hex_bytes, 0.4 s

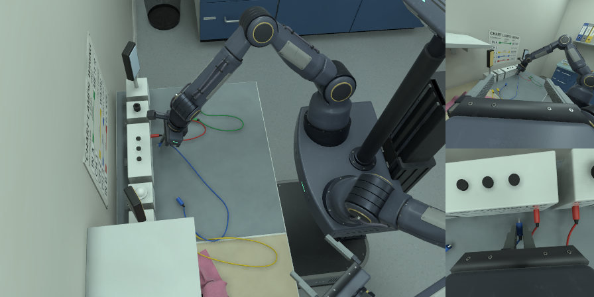R -147 1306 750, -37 93 -5, -12 0 99, 12. L 252 1014 283, -68 7 73, 72 -12 68, 110. Base. Camera 1348, 4 87 49, 100 -4 0

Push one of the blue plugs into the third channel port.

88C7FF83380480D800FFF800800800800800800000800800800
